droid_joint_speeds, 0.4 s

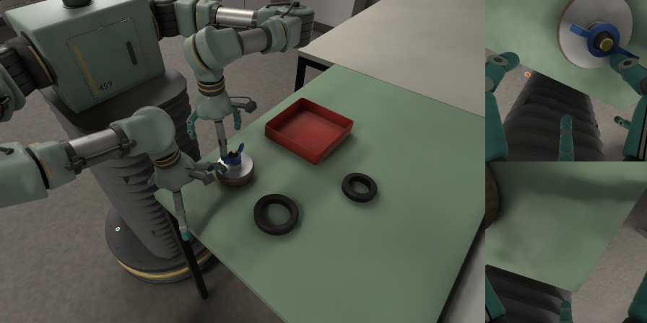R joints 97 27 -106 120 -117 81 -10, 407 -56 13, 4 12 -99, -18 -98 -12, 142, tips 0 -109 127, 95 55 129, -95 55 129. L joints 90 29 -82 127 -125 119 28, 364 93 82, 0 0 -100, 86 -50 0, 119, tips 0 65 147, 60 -34 147, -60 -34 147. Torso joints 258. Camera 804 -247 582, -49 47 -73, 72 69 -3

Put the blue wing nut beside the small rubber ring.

[0.00, 0.00, 0.00, 0.00, 0.00, 0.00, 0.00, 0.00, 0.000, 0.000, 0.000, 0.000, 0.000, 0.000, 0.000, 0.000, 0.000, 0.04, 0.13, -0.06, -0.16, 0.02, -0.06, -0.25, 0.14, 0.000, 0.003, 0.000, 0.000, 0.000, 0.000, 0.000, 0.000, 0.000, 0.000]
